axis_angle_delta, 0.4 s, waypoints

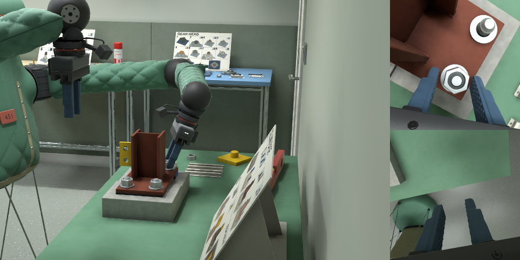R 658 -520 335, 0 0 -100, 14 -99 0, 28. L 729 -79 98, -33 -16 -93, -44 90 0, 43. Camera 1267 -1611 602, -28 93 -24, 96 29 2

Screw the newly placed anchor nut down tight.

right position: 0.0 0.1 0.0; rotation: -0.81 -0.46 0.36 0.1
left position: 0.0 0.2 0.1; rotation: 0.01 0.01 1.00 12.6
